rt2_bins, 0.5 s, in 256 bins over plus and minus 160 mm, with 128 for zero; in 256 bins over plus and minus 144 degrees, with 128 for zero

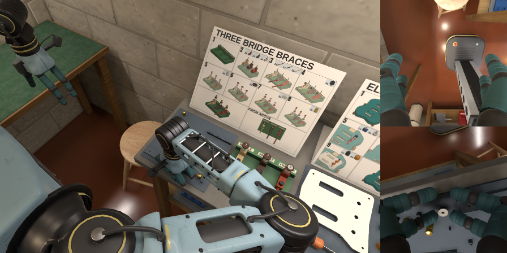R 356 -151 855, 0 0 -100, 27 96 0, 15, tips 19 -15 109, 19 16 109, -19 16 109, -19 -15 109. L 318 250 1047, 0 0 -100, 0 -100 0, 112, tips 19 66 131, 19 -66 131, -19 -66 131, -19 66 131. Base. Camera 93 -344 1553, 51 29 -81, 52 -86 2

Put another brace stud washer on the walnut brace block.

0 128 128 128 128 128 128 255 128 135 127 128 122 128 128 121 128 128 135 128 128 128 128 128 128 128 0 128 128 128 128 128 128 128 128 128 128 128 128 128 128 128
